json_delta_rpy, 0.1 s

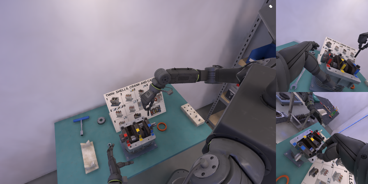R 457 -46 309, -1 -1 -100, 29 96 -1, 2, tips 12 29 104, 13 50 105, 5 38 53, -9 35 47, -18 35 43. L 417 206 226, 13 -92 -36, -98 -7 -19, 81, tips 12 25 95, 18 -104 95, 3 -104 96, -10 -104 93, -24 -101 75. Base. Camera 138 363 976, 48 -50 -72, -75 -66 -4

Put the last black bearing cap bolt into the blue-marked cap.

{"right": {"position": {"x": 0.0, "y": 0.9, "z": -6.4}, "grip": 0.00}, "left": {"position": {"x": 0.0, "y": 0.3, "z": 0.0}}}
